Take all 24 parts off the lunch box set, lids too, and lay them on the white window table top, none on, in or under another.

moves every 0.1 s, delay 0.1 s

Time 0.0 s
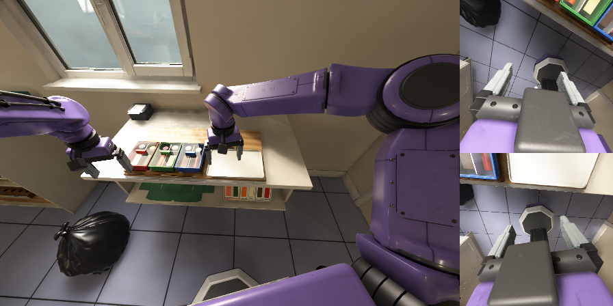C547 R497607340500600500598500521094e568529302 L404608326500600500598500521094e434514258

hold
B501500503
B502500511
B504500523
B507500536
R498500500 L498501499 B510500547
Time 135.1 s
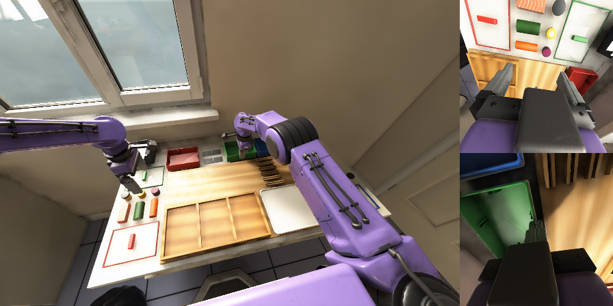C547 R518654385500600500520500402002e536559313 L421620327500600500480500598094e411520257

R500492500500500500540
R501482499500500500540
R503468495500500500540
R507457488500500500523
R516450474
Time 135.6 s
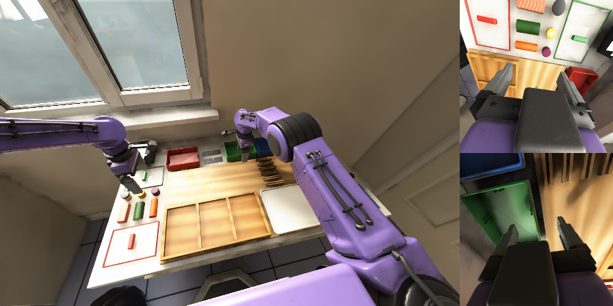C547 R519645384500600500520500402094e536553311 L421620327500600500480500598094e411520257

R525448460
R534450446
R539454437
R540460435
R537465438
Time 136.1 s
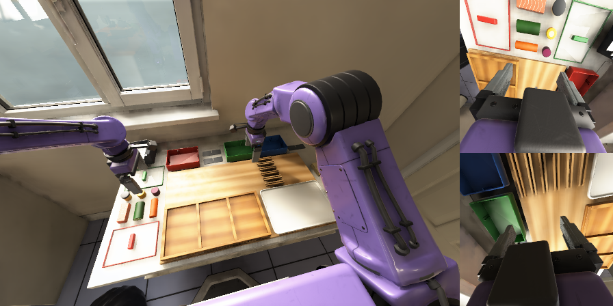C547 R531627364499600501520501402094e540527296 L421620327501600500480500598094e411520257

R531472448
R524479460
R515487475
hold
hold
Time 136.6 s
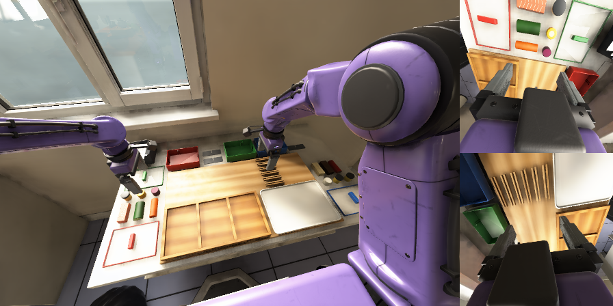C547 R538620352499600501520501402094e544516284 L421620327500600500480500598094e411520257

R501500498
hold
hold
hold
hold
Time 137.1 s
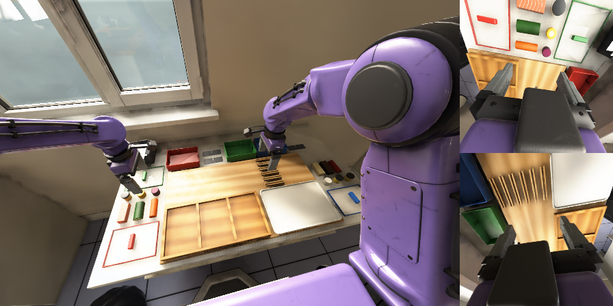C547 R539620351500600500520500402094e544516284 L421620327500600500480500598094e411520257

hold
hold
hold
hold
hold
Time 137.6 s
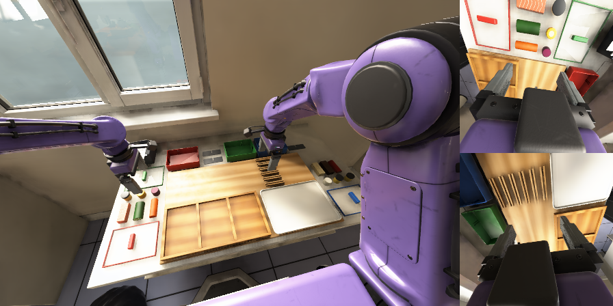C547 R539620351500600500520500402094e544516284 L421620327500600500480500598094e411520257

done
